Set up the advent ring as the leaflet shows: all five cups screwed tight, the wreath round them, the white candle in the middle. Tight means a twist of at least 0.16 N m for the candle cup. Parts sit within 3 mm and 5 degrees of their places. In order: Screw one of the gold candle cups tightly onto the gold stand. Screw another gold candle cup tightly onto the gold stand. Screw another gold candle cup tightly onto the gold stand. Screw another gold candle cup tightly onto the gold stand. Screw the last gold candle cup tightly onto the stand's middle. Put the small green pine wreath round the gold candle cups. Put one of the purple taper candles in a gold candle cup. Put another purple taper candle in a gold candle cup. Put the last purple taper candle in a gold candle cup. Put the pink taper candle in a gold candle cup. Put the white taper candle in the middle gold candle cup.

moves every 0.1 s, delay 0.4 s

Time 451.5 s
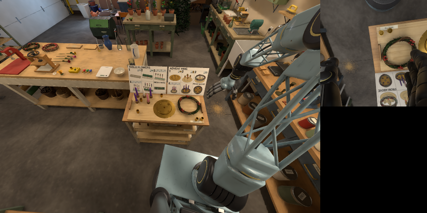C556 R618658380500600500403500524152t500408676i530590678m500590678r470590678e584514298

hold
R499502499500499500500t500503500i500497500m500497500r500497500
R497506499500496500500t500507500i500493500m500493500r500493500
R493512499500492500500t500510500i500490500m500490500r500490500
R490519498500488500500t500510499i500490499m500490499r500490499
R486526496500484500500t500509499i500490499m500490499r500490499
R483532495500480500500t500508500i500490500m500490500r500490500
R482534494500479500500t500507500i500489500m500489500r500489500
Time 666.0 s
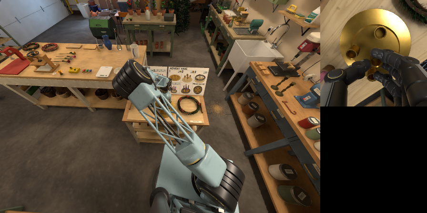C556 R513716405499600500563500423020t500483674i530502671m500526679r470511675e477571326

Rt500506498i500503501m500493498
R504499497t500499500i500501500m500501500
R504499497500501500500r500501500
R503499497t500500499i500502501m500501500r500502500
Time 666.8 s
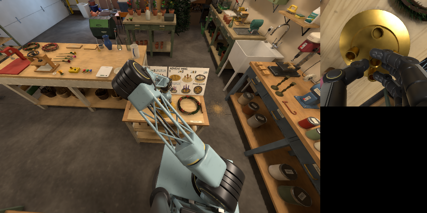C556 R513716405500600500560500420025t500479675i530500670m500527680r470510675e477571326

R504498498500457500500t500489500i500528508m500505499r500515503
R503499499500454500500t500489500i500522505m500502499r500511502
R502500500500453500500t500496500i500509502m500499499r500506501
R504500500500452500500t500500501m500497500
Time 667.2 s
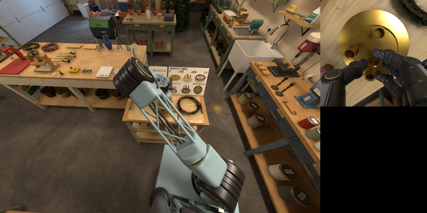C556 R514716405500600500571500430032t500475675i530507672m500531680r470516675e479569326

R504499500500452500500m500497500
R503499500500451500500
R503499501500450500500r500501500
R503499501499449500500e525490510
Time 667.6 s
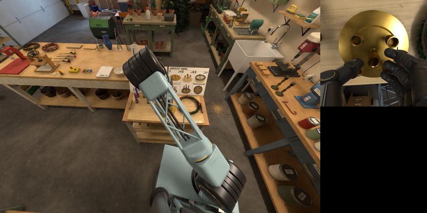C556 R515716404500600500599500489045t500466675i530531678m500534678r470529678e489562330

R503499502499449500500
R501500502500447501500
R502501503500446501500
R502501503500445500500e527495510
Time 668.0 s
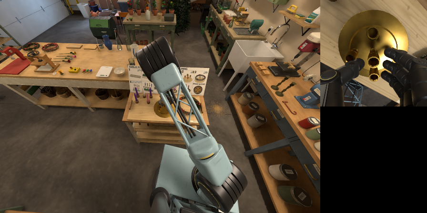C556 R517716404500600500582499558041t500467676i530531678m500531678r470530678e500556334

R500501503500444500500
R498501502500454500500
R501500502500476500500
hold
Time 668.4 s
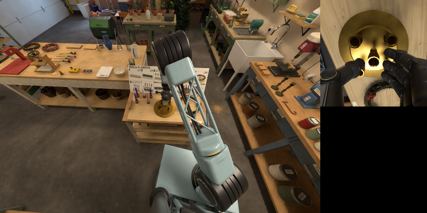C556 R517716406500600500518500598040t500467676i530531678m500531678r470530678e512553338

hold
hold
Rt500503500i500498501m500496500r500498501
Rt500507500i500494501m500493500r500494501
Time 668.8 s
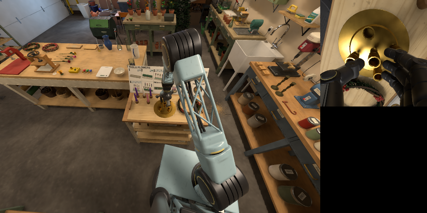C556 R517716407500600500466500594040t500467676i530531678m500531678r470530678e520552341

Rt500510500i500491500m500490500r500491500
Rt500512500i500489500m500489500r500489500
Rt500511500i500489500m500493500r500489500
Rt500501500i500495500m500499500r500494500
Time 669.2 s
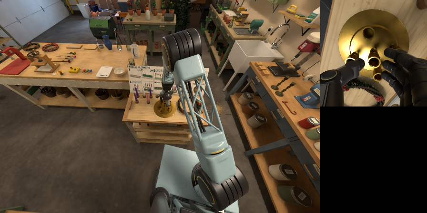C556 R517716407500600500467500594038t500469676i530530678m500529678r470530678e520552341

R500500499500506500500i500495500m500500499r500495500
R500501499500519500500t500510496i500497498m500492497r500495498
R500501497500530500500t500519492i500493497m500488496r500491496
R501500496499534500500t500526489i500491496m500486496r500484494e481504493
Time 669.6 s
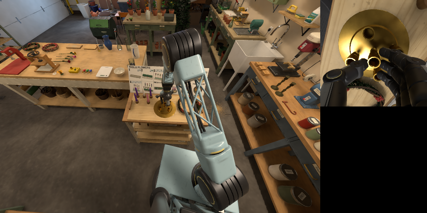C556 R517716407500600500467500594021t500478677i530518678m500522679r470519679e520552341

R502501496499535500500t500527488r500477491e480504493
R504501496499536500500t500527488i500494497m500484494r500473490e480505494
R503500498500536500500t500523490i500497499m500479493r500491497e480505494
R502500499499535499500t500519492i500499500r500500501
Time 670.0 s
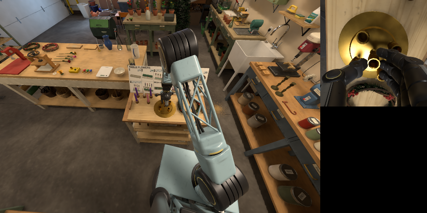C556 R517716406500600501494499600023t500476677i530513676m500522679r470527681e517552340

R500499500499534499500t500517493i500501501r500504502
R499499501500534500500t500515494
R499499501500534500500t500513495i500505502m500480493r500503501
R499500502500534500500t500511495i500507502m500483494r500503501
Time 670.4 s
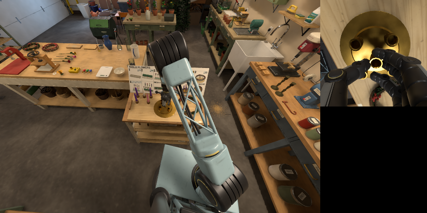C556 R517716404499600500541500591020t500483675i530506673m500526680r470504673e510553337

R499500502500534500500t500510496i500509503m500484495r500503501
R499500502501535500500t500510496i500510504m500481494
R500500502500535500500m500479493
R500499501500534500500i500507503
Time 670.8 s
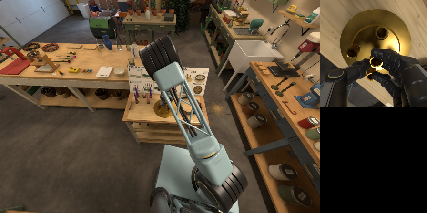C556 R516716404500600499578501563020t500483675i530502672m500526680r470507674e502555335

R500500501500534500500e480511493
R500499501500534500500
R500499502500534499500
R501500502500535499500
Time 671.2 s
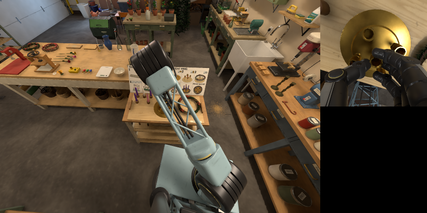C556 R515716404500600500598501520019t500483675i530505673m500525680r470509675e496558333

R501500501500535500500
R501500500500534500500
R501500500500531500500
R501500500501527500500e488510495
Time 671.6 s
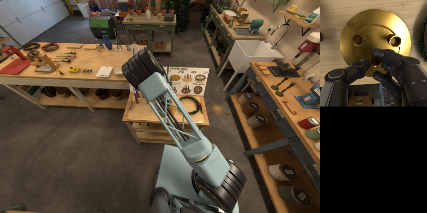C556 R514716404500600500597500474020t500482675i530504673m500526680r470509675e488562330

R502500499501522500500t500509497i500511505
R502500499500518500500i500512505m500483495
R502500499500514500500
hold
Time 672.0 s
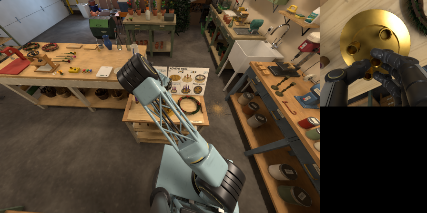C556 R513716405500600500576500435019t500483675i530501672m500525679r470509675e483566328

Rt500509496i500513505m500481494r500501501
hold
Rr500501501
R502500499t500505498i500503501m500490497
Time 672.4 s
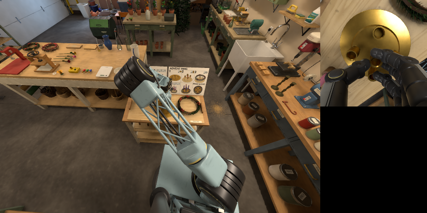C556 R513716405500600500560500420021t500482676i530502672m500526680r470509675e480569327

R504500500t500501500i500496498m500499500r500499499
R505500501t500501500m500501500r500500499
R506500501t500501500m500502500
R506500501500500500500t500501499i500499499r500502500
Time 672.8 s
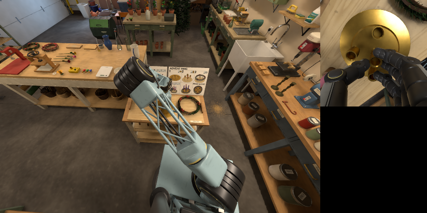C556 R513716405500600500560500420021t500481676i530507674m500525680r470511676e479569327

R504499500t500500499i500501500m500502500r500502500
R503498499500491500500t500497499i500504500m500505500r500505500e510491504
R502498499500473500500t500494499i500516503m500506499r500511502e522482508
R501498500500458500500t500490499i500521505m500507499r500516503
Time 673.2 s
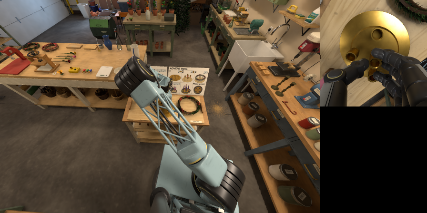C556 R514716406500600500559500420025t500478677i530504673m500527680r470510675e480569327

R500499500500452500500t500489499i500520505m500504499r500514503
R499499499500451500500t500493499i500513503m500501499r500510501
R500499500500450500500t500498500i500507501m500499499
R502499500500450500500i500504500m500498499
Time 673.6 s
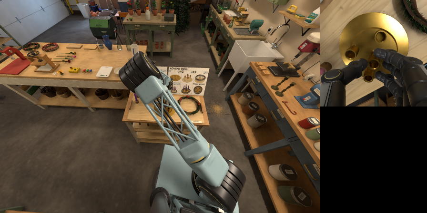C556 R515716406500600500578500437035t500474676i530512674m500532679r470518676e484566329

R501499500500449500500m500497500
R500500500500448500500
R500500500500447500500t500501500m500498500
R500500500500447500500
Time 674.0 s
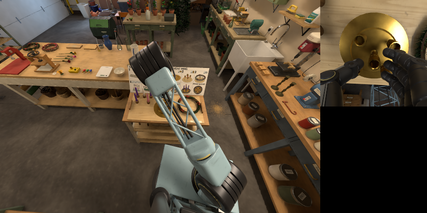C556 R515716406500600500600500504044t500466675i530529678m500533678r470530678e494559333

R500500500500447500500e526493509
R500500500499446500500
R501501500499445500500
R501501500499444501500
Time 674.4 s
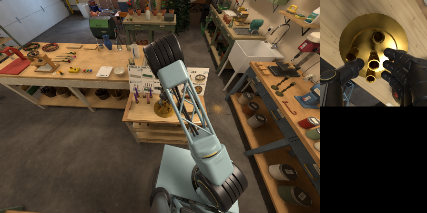C556 R515716406500600500576500565041t500467676i530530678m500531678r470530678e506554336

R501500500500455501500
R500500500500476501500
R499500500500493500500
hold
